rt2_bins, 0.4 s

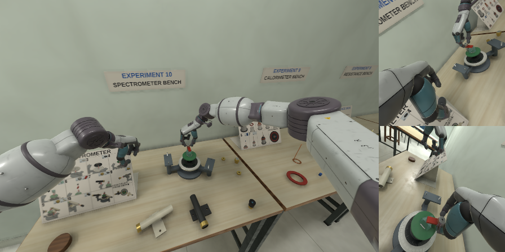R 803 -108 1055, -1 0 -100, 16 99 0, 10, tips 21 38 153, 24 81 154, 9 56 87. L 642 196 1117, 1 0 -100, -94 34 -1, 18, tips 24 -31 133, 25 -86 135, 9 -54 93. Base. Head -9 29. Camera 141 -14 1558, 87 -13 -48, -15 -99 0

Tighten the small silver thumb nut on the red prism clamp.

0 128 128 128 128 128 128 252 113 136 128 141 121 128 128 128 128 128 128 128 128 128 128 216 128 128 128 128 128 128 128 128 128 128 128 128 128 128
